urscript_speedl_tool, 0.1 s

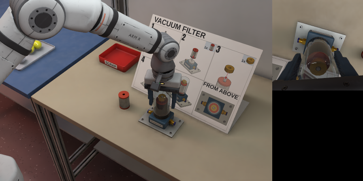R 66 702 715, 0 100 0, -97 1 25, 65. Base. Camera 799, -2 67 74, 100 3 0

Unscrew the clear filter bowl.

speedl(in_tool([0.004, 0.002, -0.001, 0.00, 0.01, 2.03]), a=5)
rq_move(105)
set_base([0.000, 0.000, 0.00])
